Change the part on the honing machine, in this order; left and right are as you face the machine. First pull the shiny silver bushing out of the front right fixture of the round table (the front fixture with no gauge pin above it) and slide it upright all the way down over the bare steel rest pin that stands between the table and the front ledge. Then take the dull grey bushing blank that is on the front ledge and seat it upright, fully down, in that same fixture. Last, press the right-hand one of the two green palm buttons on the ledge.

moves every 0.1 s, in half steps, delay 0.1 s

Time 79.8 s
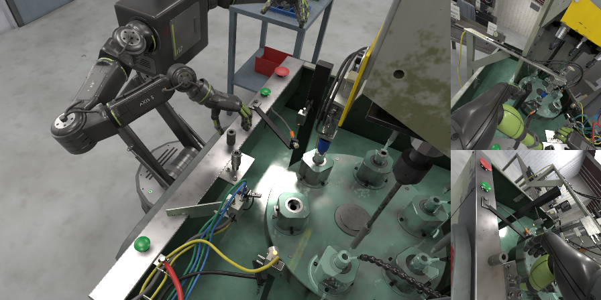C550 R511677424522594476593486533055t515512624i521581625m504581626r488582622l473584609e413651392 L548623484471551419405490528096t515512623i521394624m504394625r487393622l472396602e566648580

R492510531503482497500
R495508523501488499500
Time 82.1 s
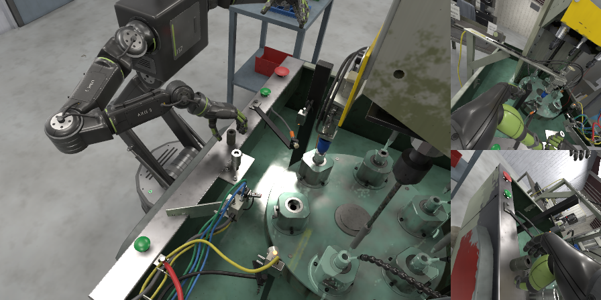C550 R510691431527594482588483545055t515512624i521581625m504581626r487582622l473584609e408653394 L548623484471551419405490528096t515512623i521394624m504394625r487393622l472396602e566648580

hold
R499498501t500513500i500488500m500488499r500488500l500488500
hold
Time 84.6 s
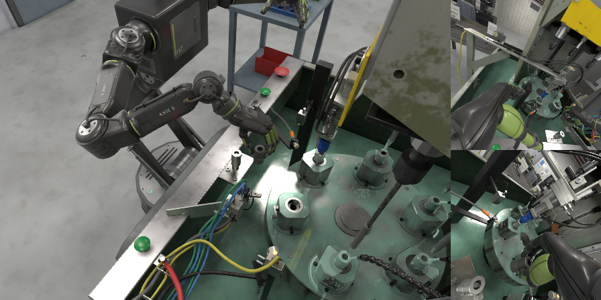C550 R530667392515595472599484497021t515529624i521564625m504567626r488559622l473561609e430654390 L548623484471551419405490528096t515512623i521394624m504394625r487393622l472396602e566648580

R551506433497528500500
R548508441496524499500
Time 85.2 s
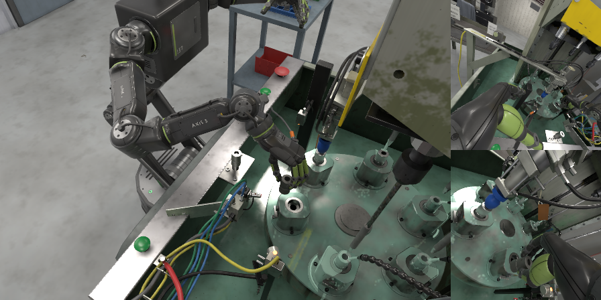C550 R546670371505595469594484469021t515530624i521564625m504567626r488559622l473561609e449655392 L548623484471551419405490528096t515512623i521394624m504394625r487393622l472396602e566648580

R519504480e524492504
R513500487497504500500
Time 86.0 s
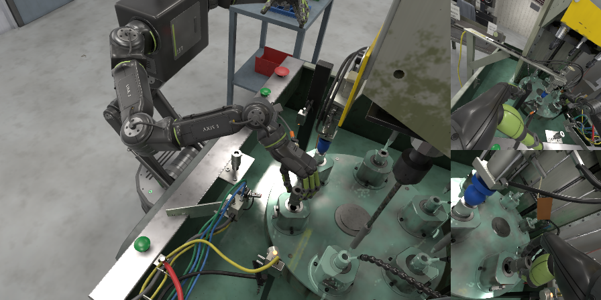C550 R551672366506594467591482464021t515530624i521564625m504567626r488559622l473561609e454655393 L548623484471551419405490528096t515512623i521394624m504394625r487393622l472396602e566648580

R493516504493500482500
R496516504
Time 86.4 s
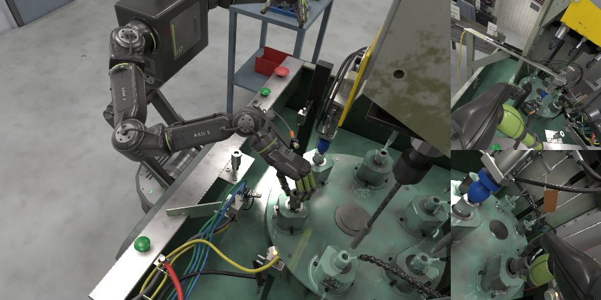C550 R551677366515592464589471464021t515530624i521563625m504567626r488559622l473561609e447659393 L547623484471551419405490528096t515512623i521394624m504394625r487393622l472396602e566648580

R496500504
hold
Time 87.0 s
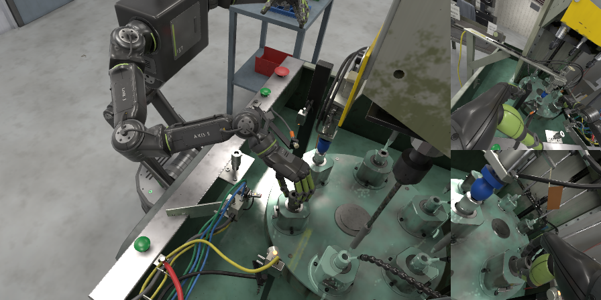C550 R550678366514593465589473464021t515530624i521563625m504567626r488559622l473561609e447660393 L548623484471551419405490528096t515512623i521394624m504394625r487393622l472396602e566648580

R506504500504500513500
R506504500506500511500
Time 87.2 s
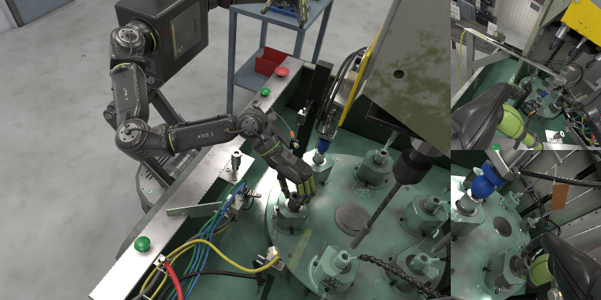C550 R551679366510594466591478464021t516529624i521563625m504567625r488559622l473561609e449659393 L548623484471551419405490528096t515512623i521394624m504394625r487393622l472396602e566648580

R504504501503500508500
R501504501503500506500
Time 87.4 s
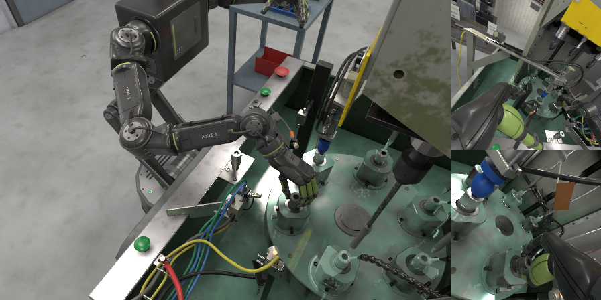C550 R551680366506595468591482463021t516529624i521563625m504567625r488559622l473561609e452659393 L548623484471551419405490528096t515512623i521394624m504394625r487393622l472396602e566648580

hold
R500504503
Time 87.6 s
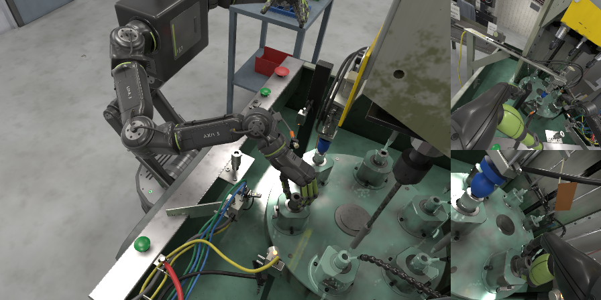C550 R552680366504595469592484463021t516530624i521563625m504567626r488559622l473561609e453658394 L548623484471551419405490528096t515512623i521394624m504394625r487393622l472396602e566648580

hold
R499504501
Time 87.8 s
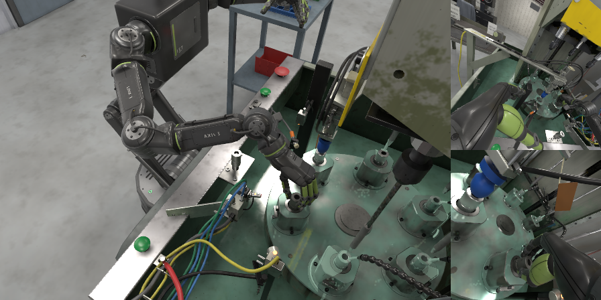C550 R552680366504595469592484463021t516530624i521563625m504567626r488559622l473561609e454658394 L548623484471551419405490528096t515512623i521394624m504394625r487393622l472396602e566648580

Rt501514496i499492498m500493498
Rt500505499i500497499m500498499
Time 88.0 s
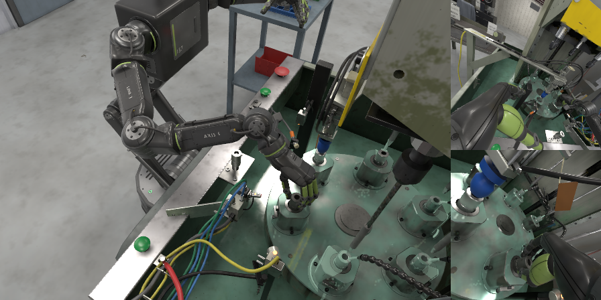C550 R552680365504595469592484463021t516530624i521563625m504567626r488559622l473561609e454658394 L548623484471551419405490528096t515512623i521394624m504394625r487393622l472396602e566648580

R499502501t500499500i500501500m500501500r500501500l500501500
Rt500497500i500503500m500503500r500504500l500504500
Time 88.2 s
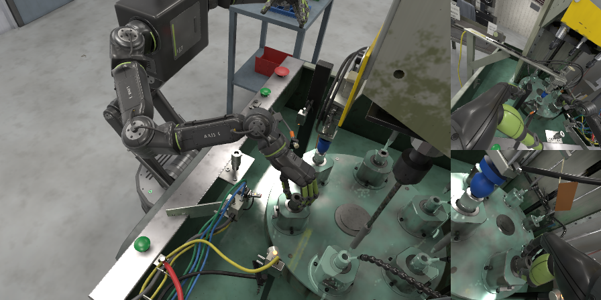C550 R552680365504595469592484463022t515529624i521564625m503568626r488559622l473561609e454658394 L548623484471551419405490528096t515512623i521394624m504394625r487393622l472396602e566648580

R499496501t500495500i500505500m500505500r500506500l500506500
R499480501t500482500i500517500m501510500r500520500l500521500
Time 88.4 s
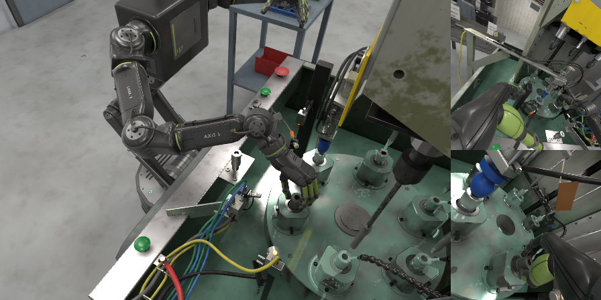C550 R552680365504595469592484463026t515527624i521566625m504569626r488562622l473564609e454658394 L548623484471551419405490528096t515512623i521394624m504394625r487393622l472396602e566648580

R497462503t500484500i500515500m500512499l499519500
R492444506t500489500l500514499
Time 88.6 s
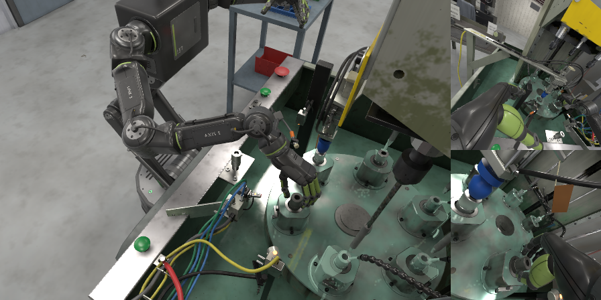C550 R552679365504595469592484463034t515523624i521571625m504573626r487567622l472569610e454658394 L548624484471551419405490528096t515512623i521394624m504394625r487393622l472396602e566648580

R482430510m500504500r500506499l500505499
R461424520m500501500
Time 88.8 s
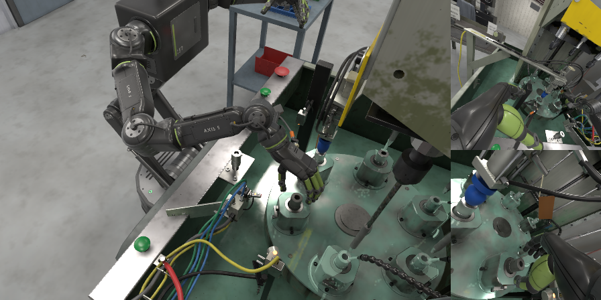C550 R551671366504595469592484463055t515512624i521581625m504581625r487580622l472583609e454656393 L548623484471551419405490528096t515512623i521394624m504394625r487393622l472396602e566648580

R440428531
R423432534
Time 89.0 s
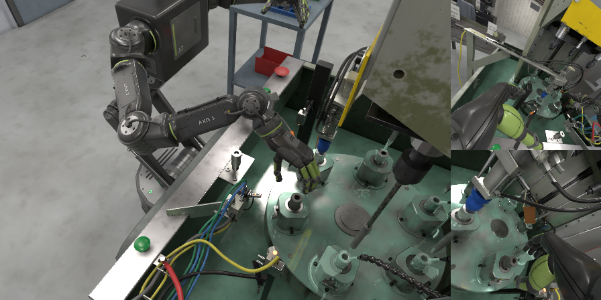C550 R546664368504595469592484463055t515512624i521582625m504582625r487582621l472584609e452653392 L548623484471551419405490528096t515512623i521394624m504394625r487393622l472396602e566648580

R416438535501502501500e443472487
R410446527501506499500
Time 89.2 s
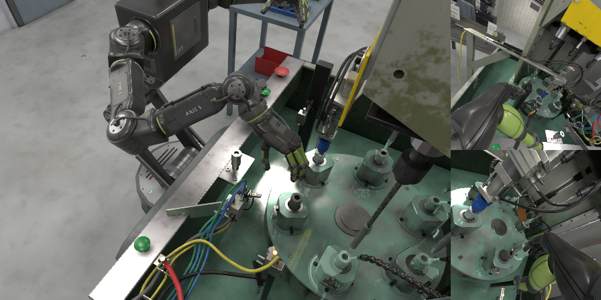C550 R537657372504595469592484463055t515512624i521582625m504582625r487582621l472584609e447651391 L548623484471551419405490528096t515512623i521394624m504394625r487393622l472396602e566648580

R403456517501510499500
R395470505501512499500
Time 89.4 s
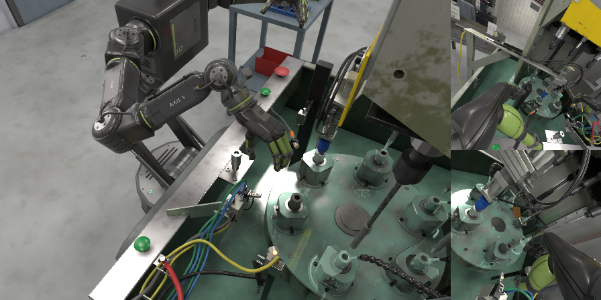C550 R527651374504595468590483461055t515512624i521582625m504582625r487582621l472584609e439648390 L548623484471551419405490528096t515512623i521394624m504394625r487393622l472396602e566648580

R392480493501514496500
R392490485501516496500
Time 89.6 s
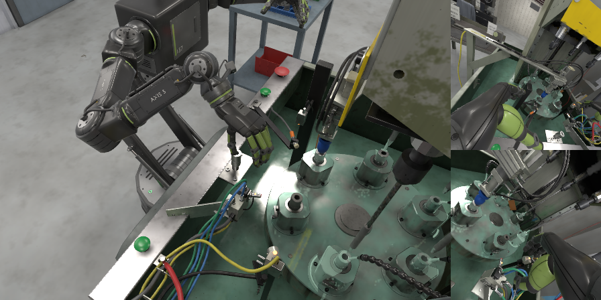C550 R519649375504595468589482458055t515512624i521582625m504582625r487582621l472584609e430646389 L548623484471551419405490528096t515512623i521394624m504394625r487393622l472396602e566648580

R392496479501518496500
R393502475501518496500
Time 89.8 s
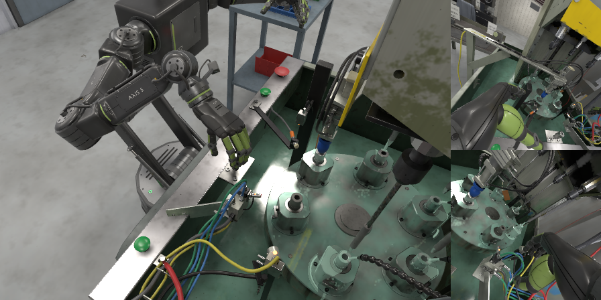C550 R507648373504595468586481453055t515512624i521582625m504582625r487582621l472584609e419645390 L548623484471551419405490528096t515512623i521394624m504394625r487393622l472396602e566648580

R395508471500518494500
R398516468500518494500
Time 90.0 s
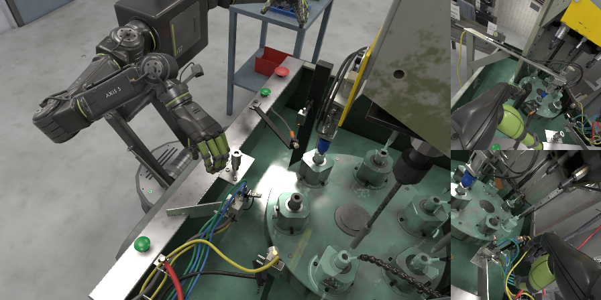C550 R493649369504595468581479445055t515512624i521582625m504582625r487582621l472584609e406643394 L547623484471551419405490528096t515512623i521394624m504394625r487393622l472396602e566648580

R402524466500518494500
R407534463500518494500e409462568
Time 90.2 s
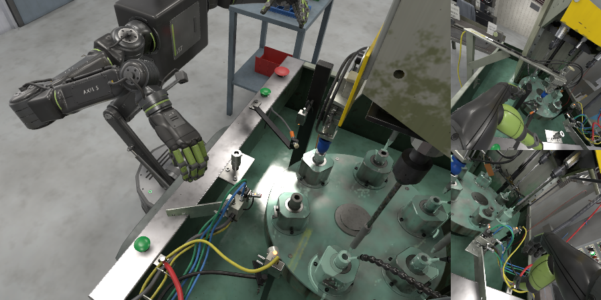C550 R482651365503595468577477440055t515512624i521582625m504582625r487582621l472584609e392638400 L547623484471551419405490528096t515512623i521394624m504394625r487393622l472396602e566648580

R414546459500518494500e429466565
R424558457500518494500e447474555
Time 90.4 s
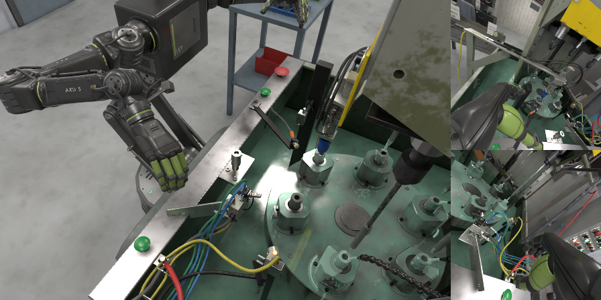C550 R472656360504595468572475435055t515512624i521582625m504582625r487582621l472584609e382633407 L547623484471551419405490528096t515512623i521394624m504394625r487393622l472396602e566648580

R434566459501518496500
R448566461500514494500
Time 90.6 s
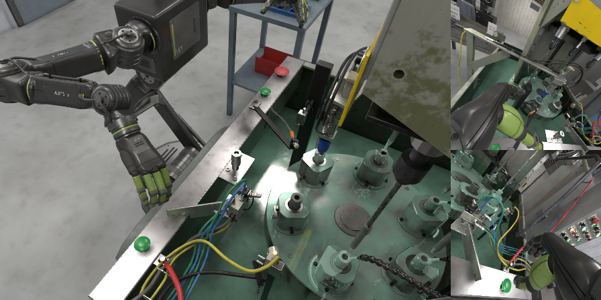C550 R466661356503595468568474431055t515512624i521582625m504582625r487582621l472584609e376630414 L547623484471551419405490528096t515512623i521394624m504394625r487393622l472396602e566648580

R460566464500512497500
R471562469500510497500
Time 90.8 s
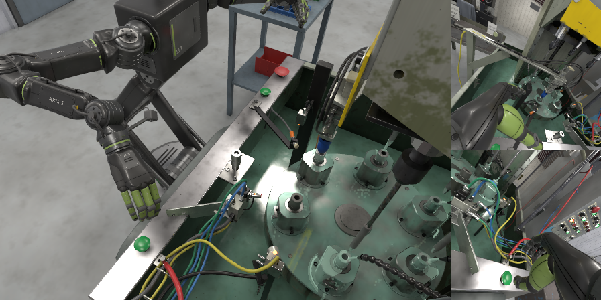C550 R459670351503595468562473427055t515512624i521582625m504582625r487582621l472584609e373629417 L547623484471551419405490528096t515512623i521394624m504394625r487393622l472396602e566648580

R478554474500508497500
R483544478499506499500
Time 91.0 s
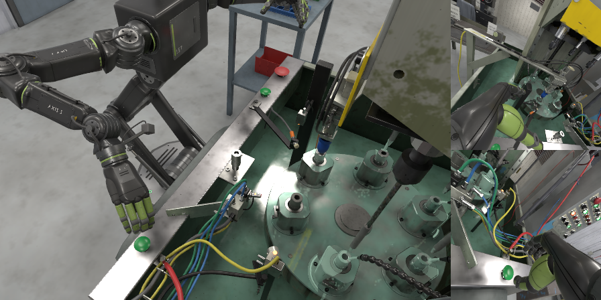C550 R457677347503595468559472424055t515512624i521582625m504582625r487582621l472584609e373629417 L547623484471551419405490528096t515512623i521394624m504394625r487393622l472396602e566648580

R486536483499506499500
R488528489
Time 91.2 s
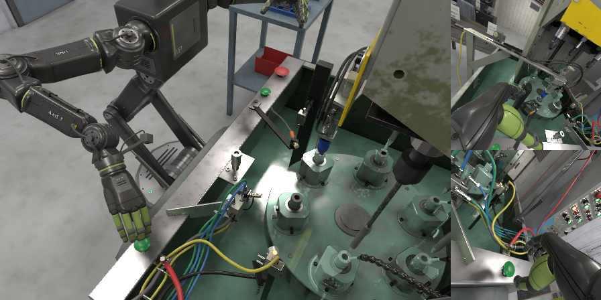C550 R455682345503595468558472423055t515512624i521582625m504582625r487582621l472584609e373629417 L547623484471551419405490528096t515512623i521394624m504394625r487393622l472396602e566648580

R491518492500502500500
R496508496
